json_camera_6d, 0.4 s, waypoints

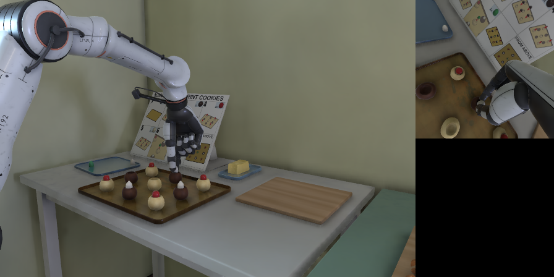R -103 84 1052, -6 100 -6, 25 8 96, 3, tips 21 48 176, 23 80 178, 9 64 89, -14 60 80, -31 59 73. Base. Camera 343, -1 -98 -19
{"arm": {"position": [-0.103, 0.084, 1.052], "rotation": [-0.966, -0.041, 0.256, 0.253, 0.075, 0.965], "gripper": 0.003, "thumb": [0.021, 0.048, 0.176], "index": [0.023, 0.080, 0.178], "middle": [0.009, 0.064, 0.089], "ring": [-0.014, 0.060, 0.080], "little": [-0.031, 0.059, 0.073]}, "base": [0.000, 0.000, 0.000]}

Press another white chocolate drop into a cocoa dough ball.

{"arm": {"position": [-0.103, 0.086, 1.056], "rotation": [-0.966, -0.040, 0.257, 0.258, -0.022, 0.966], "gripper": 0.000, "thumb": [0.023, 0.058, 0.174], "index": [0.024, 0.070, 0.175], "middle": [0.009, 0.064, 0.089], "ring": [-0.015, 0.060, 0.080], "little": [-0.030, 0.059, 0.073]}, "base": [0.000, 0.000, 0.000]}
